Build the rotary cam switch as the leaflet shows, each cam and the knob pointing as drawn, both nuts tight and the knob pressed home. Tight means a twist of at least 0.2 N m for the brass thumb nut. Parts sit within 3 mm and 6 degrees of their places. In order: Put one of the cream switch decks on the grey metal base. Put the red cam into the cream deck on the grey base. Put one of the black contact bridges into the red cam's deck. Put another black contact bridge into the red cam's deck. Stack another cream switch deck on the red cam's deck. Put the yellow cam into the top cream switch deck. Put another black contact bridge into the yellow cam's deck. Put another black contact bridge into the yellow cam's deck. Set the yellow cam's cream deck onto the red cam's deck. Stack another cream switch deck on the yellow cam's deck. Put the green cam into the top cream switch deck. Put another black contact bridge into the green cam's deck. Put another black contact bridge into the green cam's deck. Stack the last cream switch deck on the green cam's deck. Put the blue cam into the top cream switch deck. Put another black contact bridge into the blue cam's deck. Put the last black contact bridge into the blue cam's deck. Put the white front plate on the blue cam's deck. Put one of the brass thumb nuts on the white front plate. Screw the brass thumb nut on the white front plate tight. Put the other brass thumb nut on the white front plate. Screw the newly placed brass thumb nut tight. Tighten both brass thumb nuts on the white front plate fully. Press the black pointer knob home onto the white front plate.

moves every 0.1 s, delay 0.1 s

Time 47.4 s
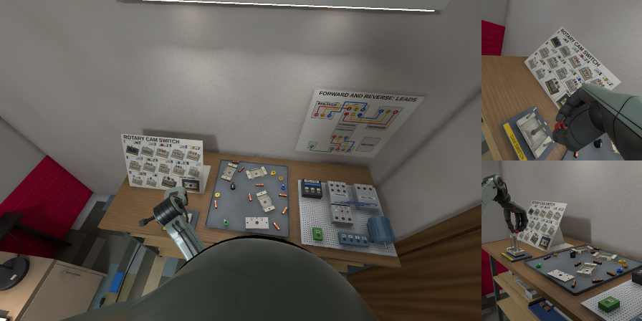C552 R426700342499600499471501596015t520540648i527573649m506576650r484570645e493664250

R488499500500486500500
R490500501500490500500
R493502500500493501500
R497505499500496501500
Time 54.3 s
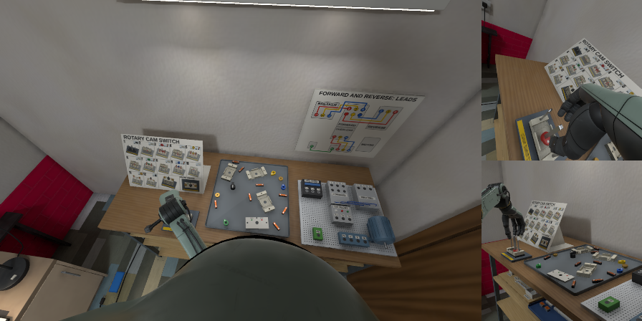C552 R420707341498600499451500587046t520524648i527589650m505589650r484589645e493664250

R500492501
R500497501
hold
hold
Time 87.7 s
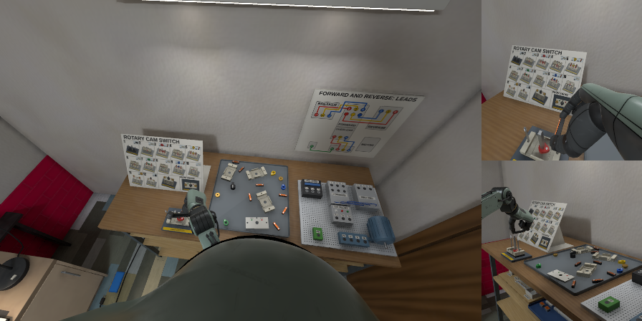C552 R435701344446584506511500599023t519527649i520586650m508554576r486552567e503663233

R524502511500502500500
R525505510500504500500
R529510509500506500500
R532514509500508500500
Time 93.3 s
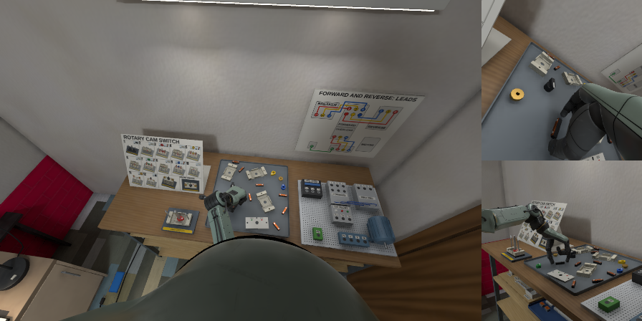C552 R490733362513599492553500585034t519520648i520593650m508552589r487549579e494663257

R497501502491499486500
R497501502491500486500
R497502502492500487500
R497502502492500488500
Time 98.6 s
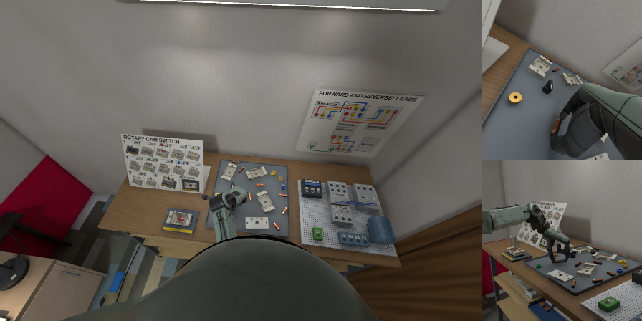C552 R490732362499600500553501585024t519527649i520586650m508554577r486551569e496664251

R502501498508500512500
R502500498508500512500t500506499i500495499
R503500498508500512500t500507499i500494499
R503502498507500512500t500508499i500493499m500500498r500500499
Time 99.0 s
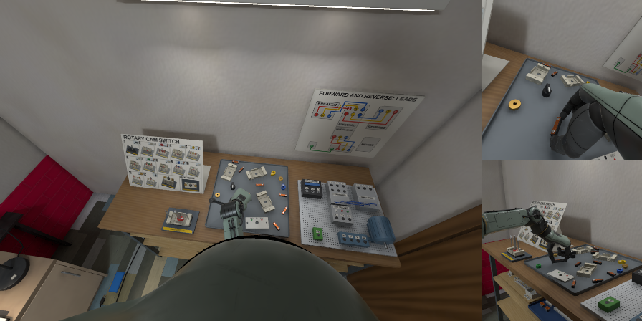C552 R490732361481597511552501585024t519527649i520586650m508553580r487550571e498664243

R503502498507500512500i501492499m500500497r500501498
R503502498508500511500t500509498r500501497
R502502498508500511500t501506499i501494499m500501498
R502502498506501510500t501505499i501495499m500501500r500499500
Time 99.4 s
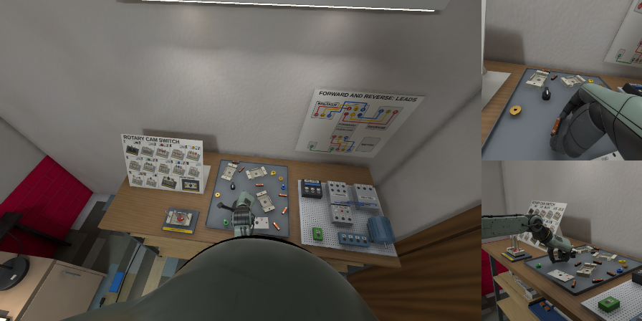C552 R490733361464591522552500585023t519527649i520586650m508553578r486551569e497664237

R502502500505501509500t501506499i501494499m500500501
R502502500504500506500t500504499i501496499m500499502r500499502
R502502499503500504500m500499502r500500502
R500502499t500505499i501495499
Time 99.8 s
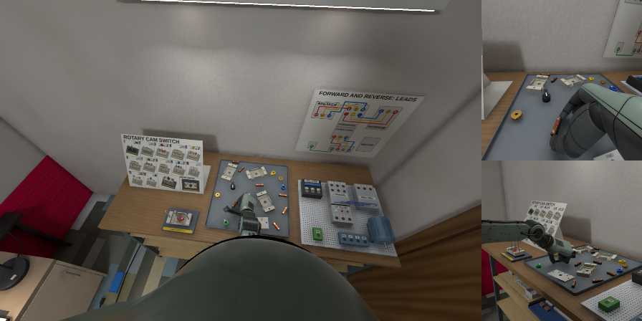C552 R490733361454584528552500585024t519527649i520586650m508553579r487550570e497664234

R499502500t500506499i500494499
R500502500t500507499i500493499m500500499r500500499
R500502500t500508499i500492499m500501498r500501498
Rt500509499i501491499m500501497r500501497
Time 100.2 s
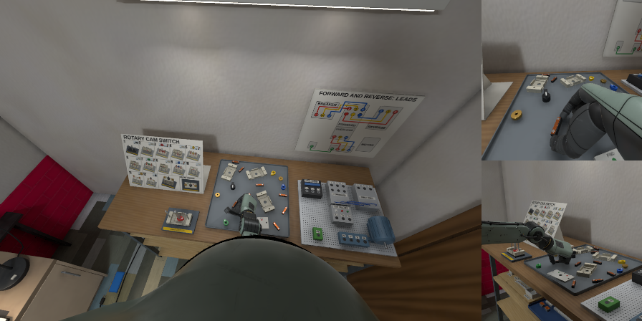C552 R490734361453583529553500585023t519527648i520585650m508553579r486550570e497664234

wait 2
Rt501506499i501494499
Rt500503499i500497499
Rt500501500i500499500
Rt500499500i500500501
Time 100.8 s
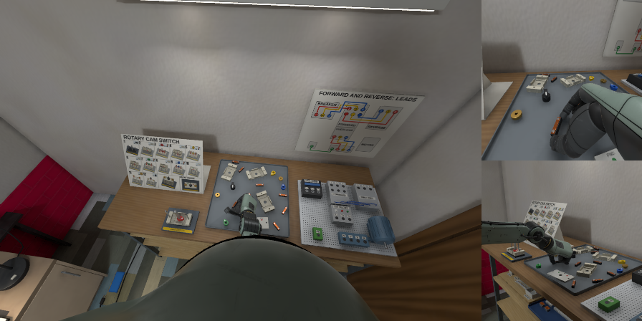C552 R490734361453583529552500585024t519527648i519586650m508554576r486551568e496664234

Ri500501500
Ri500499500
R500501500t500499500i500500499
Rt500497500i500502500
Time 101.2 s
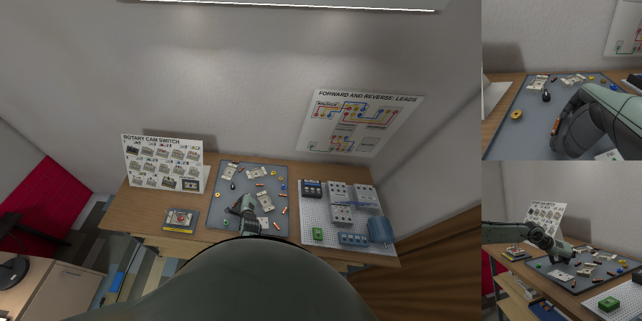C552 R490734361453583529552500585026t519526649i519587650m508554576r486551568e497664234

Rt499495500i500504500
Rt499494500
Rt499494500
hold
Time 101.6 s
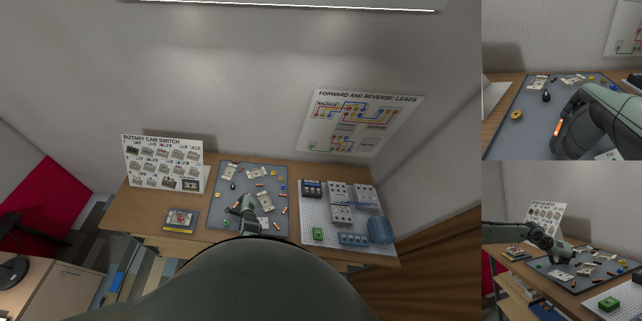C552 R490734361453583529553500585030t519523648i519590650m508554576r486551568e497664234

Rt499493500i500504499m500499505r500498505
Rt500494500m500500507r500499506
Ri500503500m500500507r500499506
Rt500496501i500500501m500500507r500499506
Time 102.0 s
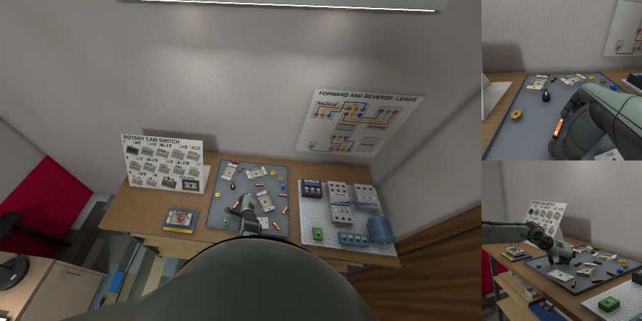C552 R490734361453583529553500585036t520518648i519594649m508553582r487550573e496664234

Rm500499506r500499506
Rt499500500m500499505r500499505
Rt500507499i501495499m500500501r500500501
Rt500511499i501491499m500500496r500500496
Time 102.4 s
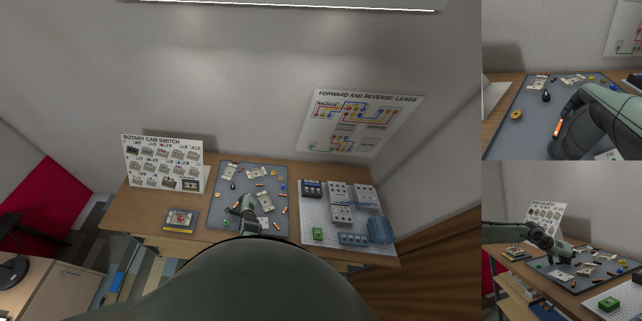C552 R490734361453583529552500585037t520517649i519594650m508552589r487549579e496664234

Rt500511499r500500496
Rt499499500i499503500m500500502r500499502
Rt499494501
Rt499492501i500506501
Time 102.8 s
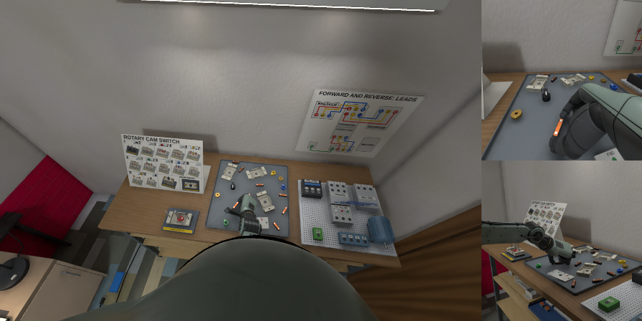C552 R490734361453583529553500585028t520524648i520589650m508552587r487548578e497664234

Ri500502500
R498500500500503500500t499495500
R496499501500506500500
Rt499497500
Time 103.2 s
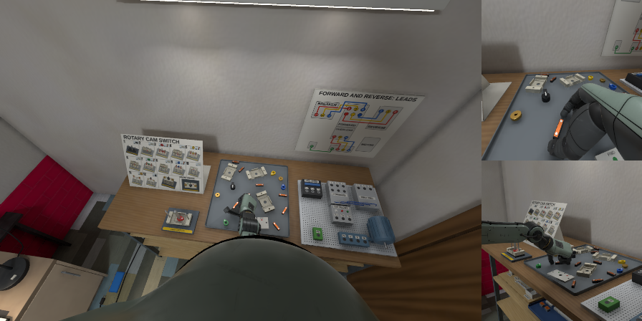C552 R490734361454583531556501583036t520517649i519592650m508553589r487548580e497664234

R499500501501501500500t499500500
Rt500502500
Rt500503500
Rt500504499
hold
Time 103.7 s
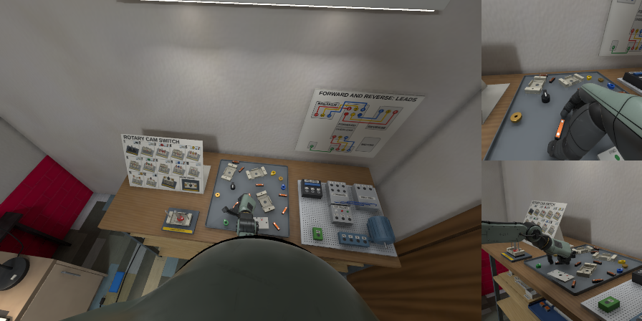C552 R489734361454583532557500582034t519520648i519592650m508553589r487548580e497664234

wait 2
Rt500502500i500497500
Rt500505500i500494500
Rt500509501i500491501
Rt500510501i501489501
Rt500499500i500499500
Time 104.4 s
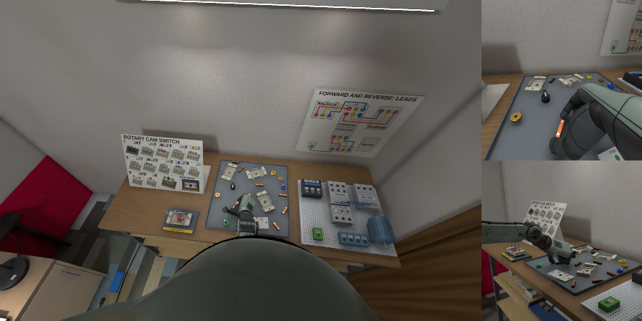C552 R489734362454583532557500582026t519525648i520587650m508553589r487548580e497664234

Rt500502499i500497499m500500499r500501499
Rt501506498i501493498m500499496r500500496
Rt501508498
Rt500510498i501491498m500500496r500500496
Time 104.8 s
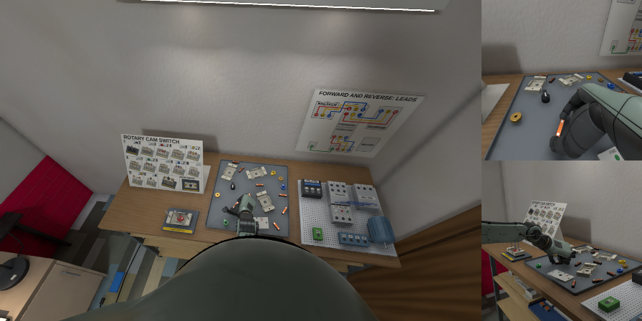C552 R489734362454583532557500582024t520526648i520585650m508553588r487549578e497664234

Rt500509499m500500496r500500497
Rm500500496r500500497
Rm500500496r500501497
Rm500500496r500501497
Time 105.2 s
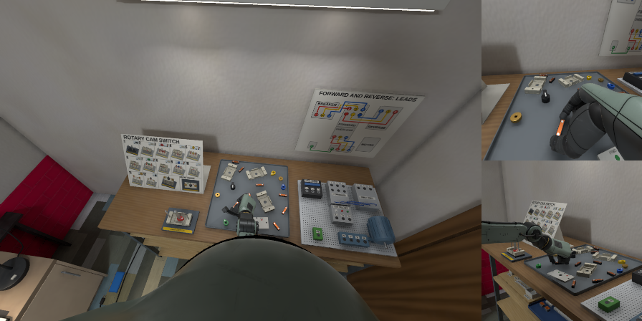C552 R489734362454583532557500582022t519527648i520584650m508552583r487548574e497664234

hold
Rm500500496r500501497
hold
hold
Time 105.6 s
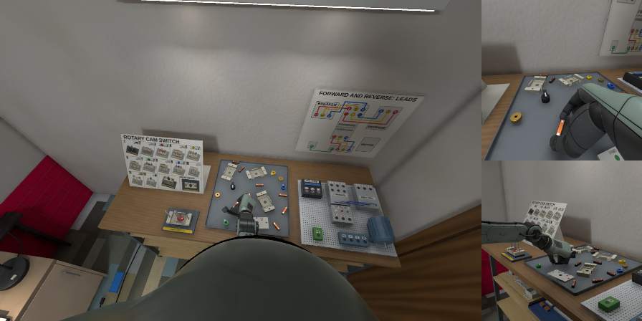C552 R489734362454583532557500582022t519527649i520584650m508552578r487549571e497664234

Rm500502499r500501498
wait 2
R500496500
R500491500
R499486500
